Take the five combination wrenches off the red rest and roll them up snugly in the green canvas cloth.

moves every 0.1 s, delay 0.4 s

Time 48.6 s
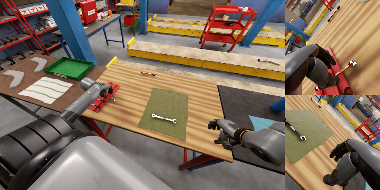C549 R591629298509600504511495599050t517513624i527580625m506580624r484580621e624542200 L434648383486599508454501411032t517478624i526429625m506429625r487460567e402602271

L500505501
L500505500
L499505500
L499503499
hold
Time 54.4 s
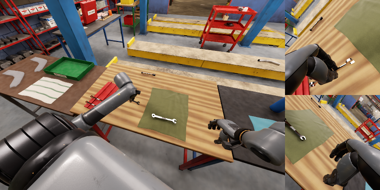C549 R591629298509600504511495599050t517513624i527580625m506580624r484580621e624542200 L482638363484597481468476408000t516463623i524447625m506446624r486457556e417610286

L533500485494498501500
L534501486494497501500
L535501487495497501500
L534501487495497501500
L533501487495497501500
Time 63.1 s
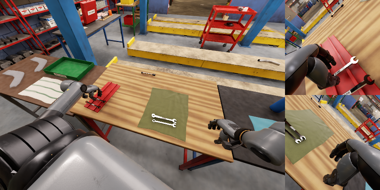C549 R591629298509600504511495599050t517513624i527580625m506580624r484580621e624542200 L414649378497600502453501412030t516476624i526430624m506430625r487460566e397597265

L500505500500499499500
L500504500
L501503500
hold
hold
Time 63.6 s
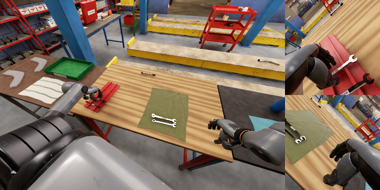C549 R591629298509600504511495599050t517513624i527580625m506580624r484580621e624542200 L414652378497600502453501412030t516476624i526430624m506430625r487460566e398598265

hold
Lt500495500i500504500m500505500
hold
Lt500495500m500505500
Lt500496500i500504500m500505500
Lt500496500m500505500
Lt500496500i500504500m500505500
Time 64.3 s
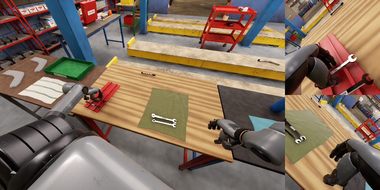C549 R591629298509600504511495599050t517513624i527580625m506580624r484580621e624542200 L414653378498600502454501411028t517475624i526431624m506431625r487460566e398598265

Lt500496500i500504500m500505500
Lt500496500i500504500m500505500
Lt500496500i500504500m500505500
Lt500501500i500504500m500500499
Lt500501500i500504500
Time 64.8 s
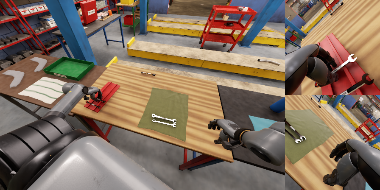C549 R591629298509600504511495599050t517513624i527580625m506580624r484580621e624542200 L414653378498600502454501411013t517468624i525437624m506440625r487460566e398598265

Lt500495499i500500499m500503499
Lt501489497i500501499m500506499r500500498
Lt502486496i500503499m500507498r500500497
Li500505499m500507497r500500497
Lt501488496r500500497
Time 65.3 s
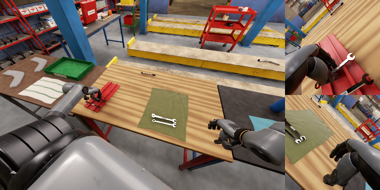C549 R591629298509600504511495599050t517513624i527580625m506580624r484580621e624542200 L414653378498600502454501411008t517467624i524442625m506443624r487460566e398598265

Lr500500497
Lr500500497
Lr500500497
hold
Lr500499498
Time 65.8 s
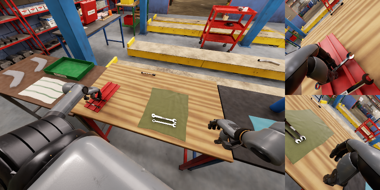C549 R591629298509600504511495599050t517513624i527580625m506580624r484580621e624542200 L414653378498600502454501411005t517464623i525441625m506444625r487460563e398598265

hold
hold
L500494500t501489497r500499499
L500487500500501501500
L503479499
L508476497
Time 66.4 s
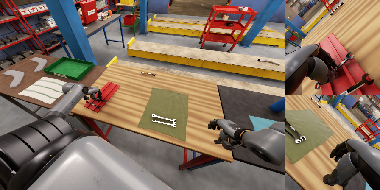C549 R591629298509600504511495599050t517513624i527580625m506580624r484580621e624542200 L414653378498600502454501411005t517464623i525441625m506444625r487459558e398598265

L520479495501499500500
L532485493
L538491491500499500500
L540494490
L540496488500499500500
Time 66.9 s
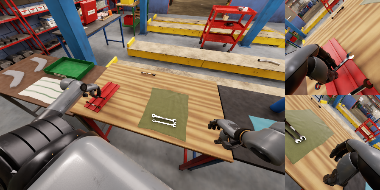C549 R591629298509600504511495599050t517513624i527580625m506580624r484580621e624542200 L417644377497600503453501412005t517464624i525441625m506444625r487458557e396596264

L538497487t500489496m500508496r500499499
L538498488500499499500
L539499488499498499500
L539499489
L538500490500499500500
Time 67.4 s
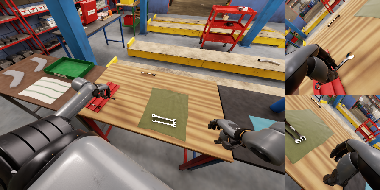C549 R591629298509600504511495599050t517513624i527580625m506580624r484580621e623542200 L437640371496600503455501411005t517464624i525441625m506444625r487458557e399600261

L538499489500499500500
L538499487500498500500
L537498487
L537497487500499500500
L537498488500498500500
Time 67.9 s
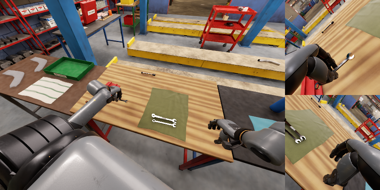C549 R591629298509600504511495599050t517513624i527580625m506580624r484580621e623542200 L458639365497600503458501409005t517464623i525441625m506445625r486457556e405606262

L539500488
L539500488500499500500
L538500488500499500500
L539501487500499499500
L540501486499499499500
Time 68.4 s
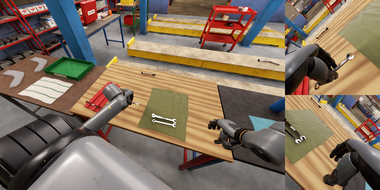C549 R591629298509600504511495599050t517513624i527580625m506580624r484580621e624542200 L479638358497600503461501408005t517464623i525441625m506445625r486457556e413612264

L539500486499498500500
L539500487
L539500487500499500500
L538501487500499500500
L538501487500499500500
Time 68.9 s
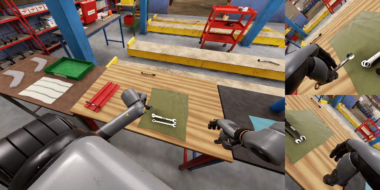C549 R591629298509600504511495599050t517513624i527580625m506580624r484580621e624542200 L500639351497600502463501407005t517464623i525441625m506445625r486457556e425619268

L538502486500499500500
L537504484
L535508484500499499500
L527514486e513501502
L517519490e502499506
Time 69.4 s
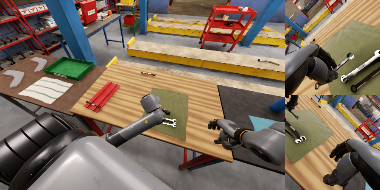C549 R591629298509600504511495599050t517513624i527580625m506580624r484580621e624542200 L521639344496600502466501406005t517464623i525441625m506445625r486457556e440623273

L507519496e497499504
L501515499e496499500
L499509500
hold
hold
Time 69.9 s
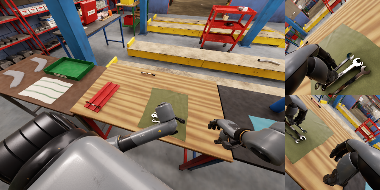C549 R591629298508600504511495599050t517513624i527580625m506580624r484580621e623542200 L535646337497600503467501406005t517464623i525441625m506445625r486457556e449624275

hold
hold
L499501500500502500500
L499503500500503500500t501490497i500505498m500508496
L499503500500503500500
L499503500500503501500
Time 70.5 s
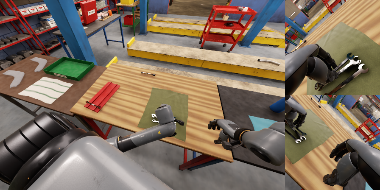C549 R591629298508600504511495599050t517513624i527580625m506580624r484580621e623542200 L536650337497600502467501406005t517464623i525441625m506445625r486457556e448624275

L499503500500504500500
L500504500500503500500
L500503500500502500500
L500502500
L499502500
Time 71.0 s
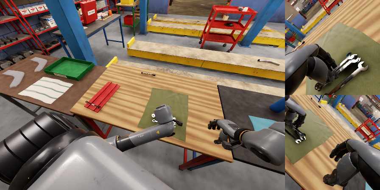C549 R591629298509600504511495599050t517513624i527580625m506580624r484580621e623542200 L535651337496600502462501407005t517465624i525442624m506445624r486457556e447624275

L499502500
L500502500
L500503500
L500503500
L500502500
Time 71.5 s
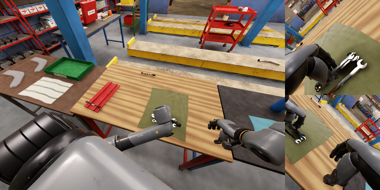C549 R591629298509600504511495599050t517513624i527580625m506580624r484580621e623542200 L535653337497600503459501409005t517465624i525442624m506445624r486457556e445624275

L500502500
L500503500
L500499500
hold
L500500500
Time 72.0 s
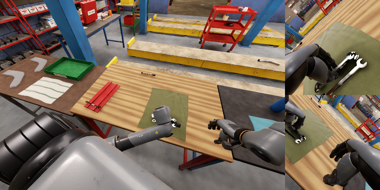C549 R591629298509600504511495599050t517513624i527580625m506580624r484580621e624542200 L535654337497600503459501409005t517465624i525442624m506445624r486457556e445624275

hold
hold
hold
hold
hold
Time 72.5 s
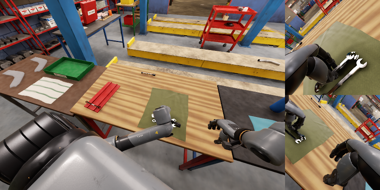C549 R591629298508600504511495599050t517513624i527580625m506580624r484580621e623542200 L535654337497600503459501409005t517465624i525442624m506445624r486457556e445624275

hold
Lt500495499i500502499m500504498
Lt500499500i500501500m500501500
Lt500501500i500499500m500499500
Lt500501500i500498500m500498500
Lt500502500i500497500m500498500
Lt500502500i500497500m500497500
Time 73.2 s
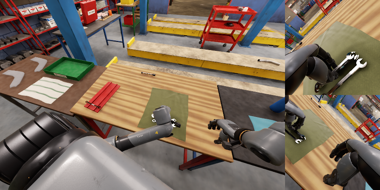C549 R591629298509600504511495599050t517513624i527580625m506580624r484580621e623542200 L535654337497600503459501409005t517465624i525442624m506445624r486457556e445624275

Lt500507500i501493501m500490500r500501504
Lt500506499r500501505
Li500496500r500501505
Lt500501500r500501505
Lr500501505
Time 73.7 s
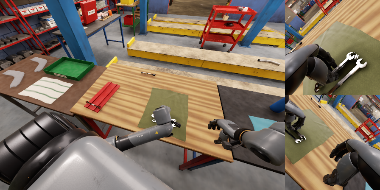C549 R591629298509600504511495599050t517513624i527580625m506580624r484580621e624542200 L535654337497600503459501409011t517468624i525439624m506442625r486457556e445624275

Lr500501504
hold
hold
hold
hold
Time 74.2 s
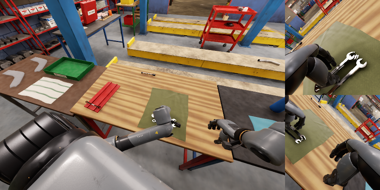C549 R591629298509600504511495599050t517513624i527580625m506580624r484580621e624542200 L535654337497600503459501409024t516474624i525433625m506433625r487459564e445624275

L500493500500499500500t500504500i500496500m500496500
L499485500
L497475500500498500500
L492469501500497500500
L480472505
L466479508500499500500
L458488510500500500500
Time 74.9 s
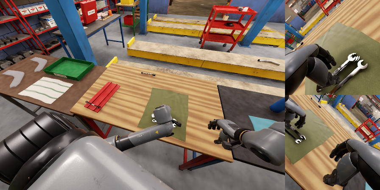C549 R591629298509600504511495599050t517513624i527580625m506580624r484580621e624542200 L535651337497600503460501408030t516476624i526430625m506430625r487460566e446624275

L454494510500501500500
L454497509e462490489
L455499508500501500500
L454499509
L454499511500501500500
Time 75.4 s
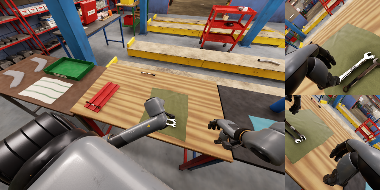C549 R591629298508600504511495599050t517513624i527580625m506580624r484580621e623542200 L522638340497600503463501407032t516478624i526429625m506429625r487460566e439623273

L454500511
L454501510500501500500
L454501510
L455500510500501501500
L454500510500502501500
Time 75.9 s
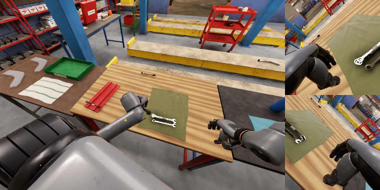C549 R591629298508600504511495599050t517513624i527580625m506580624r484580621e623542200 L497637346498600503461502408032t516478624i526429625m506429625r487460566e420616266

L454500509
L453500509500501500500
L453500509
L455500509500501500500
L456501510
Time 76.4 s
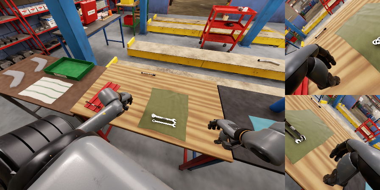C549 R591629298508600504511495599050t517513624i527580625m506580624r484580621e624542200 L472638351497600503458501409032t516478624i526429625m506429625r487460566e406606257

L455501510500501501500
L454502509
L454502508501501500500
L454503508
L454504508500501500500
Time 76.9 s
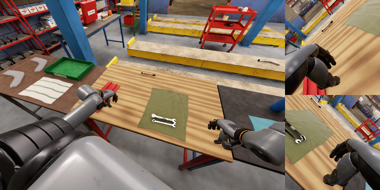C549 R591629298508600504511495599050t517513624i527580625m506580624r484580621e624542200 L447638356498600502456501410032t516478624i526429625m506429625r487460566e397596251

L456505509
L462509510
L470514509500501500500
L482516506
L491514503500500501500
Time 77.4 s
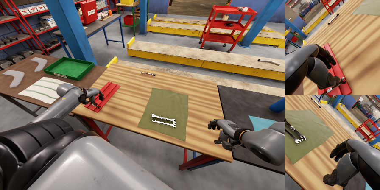C549 R591629298508600504511495599050t517513624i527580625m506580624r484580621e624542200 L422639361498600503454502411032t516478624i526429625m506429625r487460566e391587249

L497508501
hold
hold
hold
L501501500
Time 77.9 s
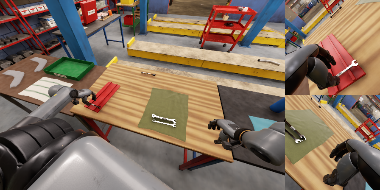C549 R591629298509600504511495599050t517513624i527580625m506580624r484580621e624542200 L408646365498600503453501412032t516478624i526429625m506429625r487460566e390586253

L501502500
L501503500
L500505500
L500506500
L500506499
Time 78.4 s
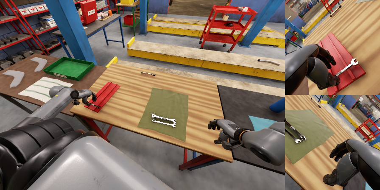C549 R591629298509600504511495599050t517513624i527580625m506580624r484580621e624542200 L408647365497600503453501412032t516478624i526429625m506429625r487460566e391587253

L500506499
L501506500
L501506500
L501506500
L500505500
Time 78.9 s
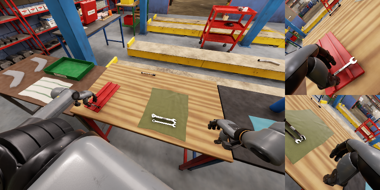C549 R591629298509600504511495599050t517513624i527580625m506580624r484580621e624542200 L408650365497600503453501412032t516478624i526429625m506429625r487460566e391588253

L500504500500499500500
hold
hold
L499500500
hold
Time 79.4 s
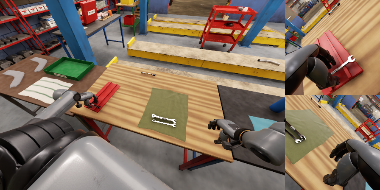C549 R591629298509600504511495599050t517513624i527580625m506580624r484580621e624542200 L408653365497600503453501412032t516478624i526429625m506429625r487460566e392589253

L500500500
Lt500493500i500505500m500505500
hold
Lt500493500i500505500m500505500
Lt500495500i500505500m500505500
Lt500495500i500505500m500505500
Lt500495500i500505500m500505500
Lt500495500i500505500m500505500
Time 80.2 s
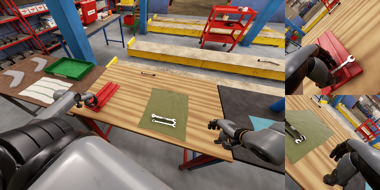C549 R591629298509600504511495599050t517513624i527580625m506580624r484580621e624542200 L408653365497600503454501411024t516473624i525433625m506433625r487460566e392589253

Lt500495500i500505500m500505500
Lt500494500i500505500m500505500
Lt500498499i500501499m500501499
Lt501493497i500502499m500503498
Lt502489496i500504498m500505497r500500497
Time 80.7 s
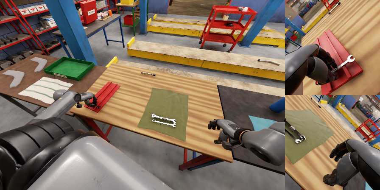C549 R591629298509600504511495599050t517513624i527580625m506580624r484580621e624542200 L408653365497600503454501411009t516465624i525440625m506440625r487460566e392589253

Lt502487495i500506498m500506497
Lt501488496r500500497
Lr500500497
Lr500500497
Lr500500497
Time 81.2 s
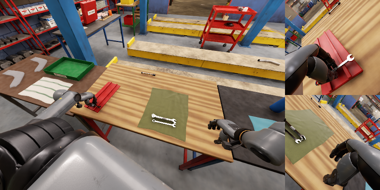C549 R591629298509600504511495599050t517513624i527580625m506580624r484580621e624542200 L408653365497600503454501411005t517463624i525441625m506442625r487460566e392589253

hold
Lr500499497
hold
hold
Li499507498r500499499
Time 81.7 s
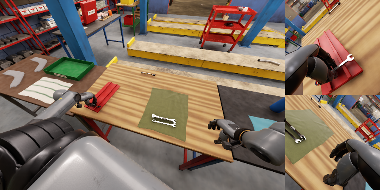C549 R591629298509600504511495599050t517513624i527580625m506580624r484580621e624542200 L408653365497600503454501411004t516463623i525442625m506442624r487460560e392589253

hold
hold
hold
hold
L500494500
L500488500
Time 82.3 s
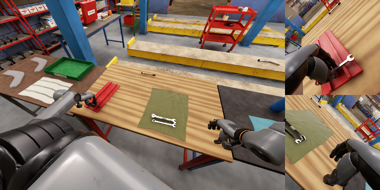C549 R591629298509600504511495599050t517513624i527580625m506580624r484580621e624542200 L408653365497600503454501411004t516463623i524442625m506442624r487458557e392589253

L503480500500501500500
L508475500
L520477499500500500500
L531483497
L536489496500499500500
L538494495
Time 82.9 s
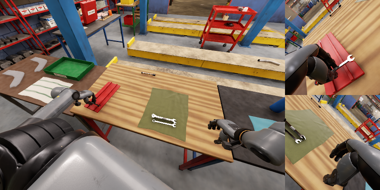C549 R591629298509600504511495599050t517513624i527580625m506580624r484580621e624542200 L409647365497600503453501412004t516463623i524442625m506442624r487458557e391588253

L538497494500499500500
L538498494
L538498494500499499500
L539499493
L539500493
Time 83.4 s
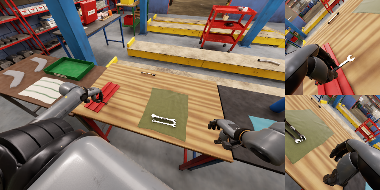C549 R591629298509600504511495599050t517513624i527580625m506580624r484580621e623542200 L426640363497600503454501411004t516463623i524442625m506442624r487458557e392589252

L538500493500499500500
L537499493
L537499492
L537500491
L538500491500499500500
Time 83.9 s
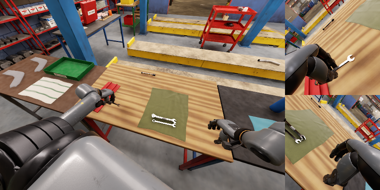C549 R591629298509600504511495599050t517513624i527580625m506580624r484580621e624542200 L447640359497600503456501410004t516463623i524442625m506442624r487458557e396596253

L538499492
L538499493
L538499493500499499500
L538500493
L538500493
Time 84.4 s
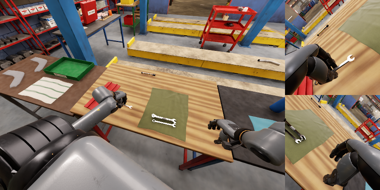C549 R591629298509600504511495599050t517513624i527580625m506580624r484580621e624542200 L468639355497600503458501409004t516463623i524442625m506442624r487458557e403604257

L537500493e519513517
L537501492499499500500e521512516
L538501491e524512514
L538500491500499500500
L537499491
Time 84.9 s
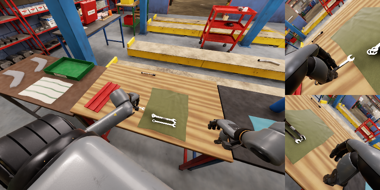C549 R591629298509600504511495599050t517513624i527580625m506580624r484580621e624542200 L489639351498600503459502409004t516463623i524442625m506442624r487458557e413612264

L537499491
L536500491
L536500491500499499500
L537501490
L536503488
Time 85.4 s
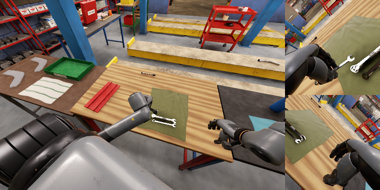C549 R591629298509600504511495599050t517513624i527580625m506580624r484580621e623542200 L509639346497600503460501408004t516463623i524442625m506442624r487458557e426619272

L533507486500500500500
L525514488e515502502
L516520492e507501501
L507520496
L502515498
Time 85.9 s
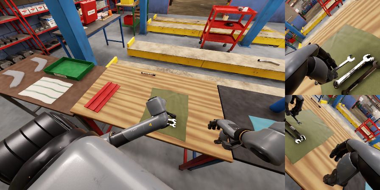C549 R591629298509600504511495599050t517513624i527580625m506580624r484580621e623542200 L529640341497600503461501408004t516463623i524442625m506442624r487458557e442623276

L500508499
Lt502489497i499507497m500505498r500499499
hold
hold
L499501500500499500500
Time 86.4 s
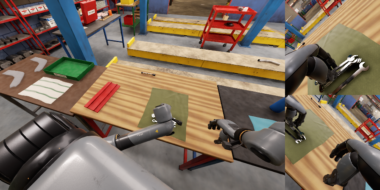C549 R591629298509600504511495599050t517513624i527580625m506580624r484580621e624542200 L535649337497600503461501408004t516463623i524442625m506442624r487458557e446624276

L500502500500497500500
L500503499500495500500
L501503498500495500500
L501504498500496500500
L500504499500496500500
